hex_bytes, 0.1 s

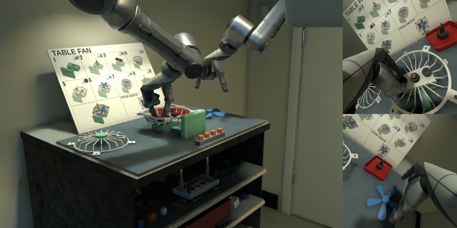R 137 233 1296, 0 100 0, -73 0 68, 73, tips 9 -10 133, 16 112 134, 7 47 80, -11 44 71. L -45 281 1096, 2 100 1, 85 -1 -53, 12, tips 15 -30 133, 17 -67 135, 7 -49 69, -11 -46 61. Camera 346, 0 25 97, 100 2 0

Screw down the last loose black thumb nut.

8008008008008008004A28008008008008008008008008008008008007FF7FA80A81C7F653FDF9800800800800800800800800800800800800
